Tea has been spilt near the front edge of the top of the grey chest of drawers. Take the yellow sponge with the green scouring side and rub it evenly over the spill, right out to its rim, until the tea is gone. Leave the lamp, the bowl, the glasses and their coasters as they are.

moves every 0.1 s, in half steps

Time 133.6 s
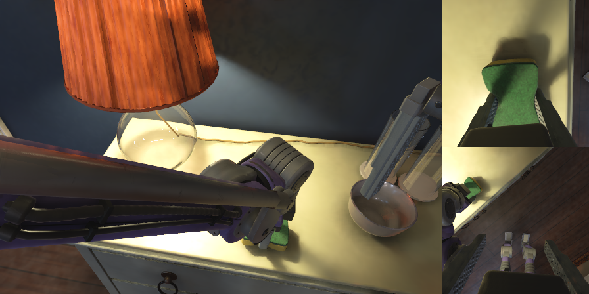C543 R544555282500600500559500419080e494507192 L524637325502599513484513402047e463517264

L487502456
L490502471
L493502497
L498502521
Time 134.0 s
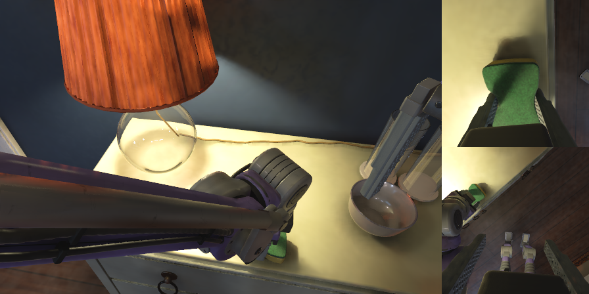C543 R544555282500600500559500419080e494507192 L522637321502599513484513402047e461515261

L500502541
L501502555
L503500563
L503500567
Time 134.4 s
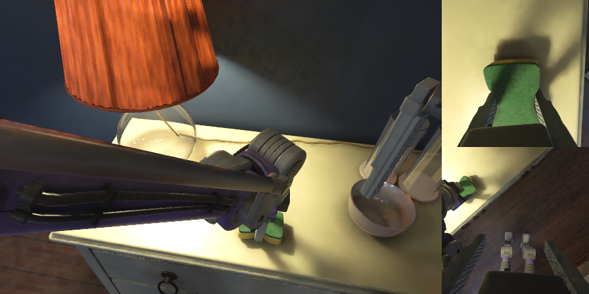C543 R544555282500600500559500419080e494507192 L522637330502599512484512402047e462518266

L503500565
L502500561
L501502547
L499502533
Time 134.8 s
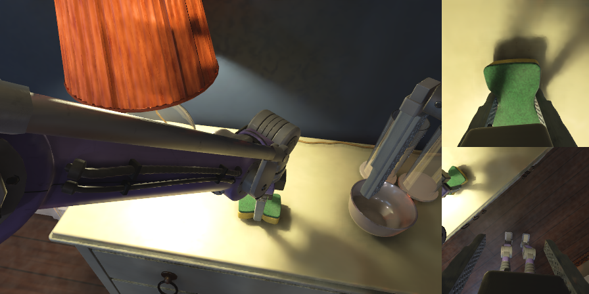C543 R544555282500600500559500419080e494507192 L523637343502599512484512402047e463523272

L495502507
L492500481
L488500460
L485500446
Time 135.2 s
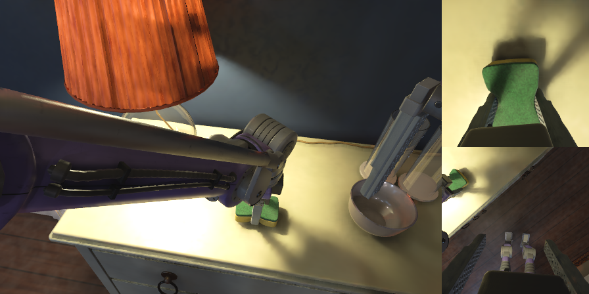C543 R544555282500600500559500419080e494507192 L521637339502599513484513402047e462521271

L484500440
L483500436
L483500438
L482500444
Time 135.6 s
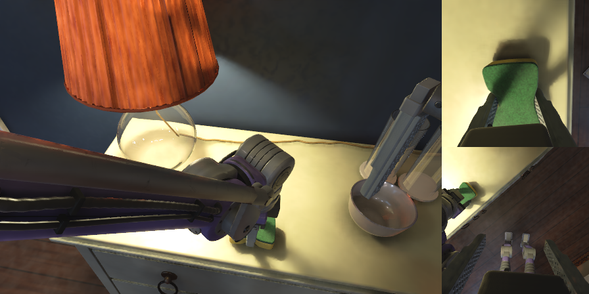C543 R544555282500600500559500419080e494507192 L517637327502599513484513402047e460515264

L487502456
L490502469
L495502495
L502502520
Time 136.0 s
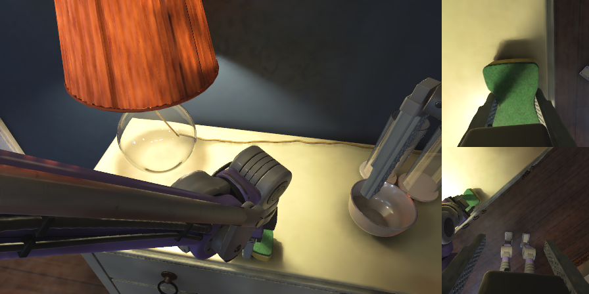C543 R544555282500600500559500419080e494507192 L515637321502599513484513402047e458513261

L508502539
L511500553
L512500561
L511502563
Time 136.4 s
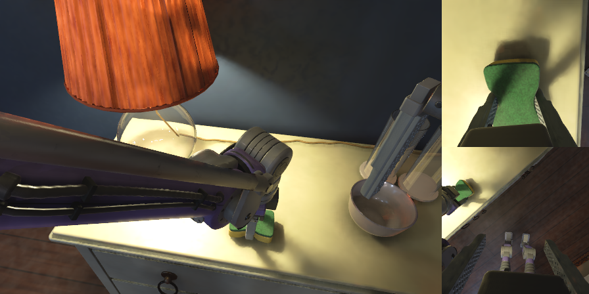C543 R544555282500600500559500419080e494507192 L518637333502599512484512402047e460517266

L511502561
L511502555
L509502545
L508502531
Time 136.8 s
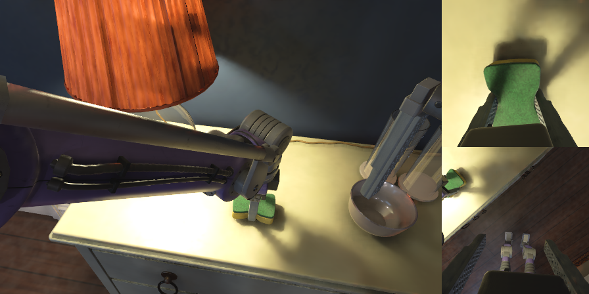C543 R544555282500600500559500419080e494507192 L520637343502599512484512402047e462522272

L507500505
L506500480
L504502458
L503502444
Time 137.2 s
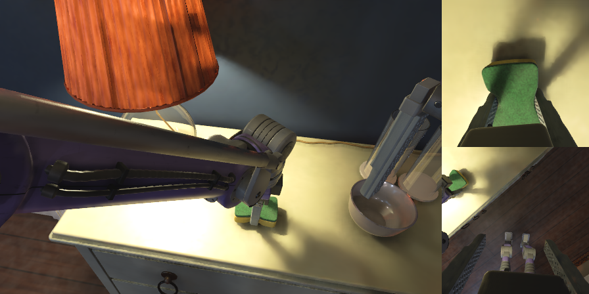C543 R544555282500600500559500419080e494507192 L521637338502599513484513402047e462521270

L501502436
L501504434
L499502437
L500500441
